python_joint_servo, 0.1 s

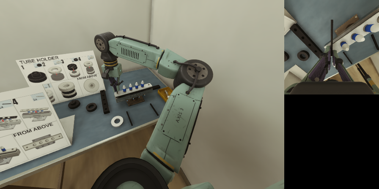R joints 55 112 -77 100 114 -98 79, 699 0 138, 0 1 -100, -49 -87 0, 4. Torso joints 618. Base. Head -16 43. Camera 236 -23 493, 70 -20 -68, -28 -96 0
arm.servo_j([0.954, 1.950, -1.340, 1.748, 1.994, -1.712, 1.380])
arm.gripper.move(0.004)
torso.move(0.618)
base.move(0.000, 0.000, 0.000)
head.move(-0.281, 0.749)

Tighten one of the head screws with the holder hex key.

arm.servo_j([0.959, 1.967, -1.359, 1.750, 2.003, -1.698, 1.546])
arm.gripper.move(0.000)
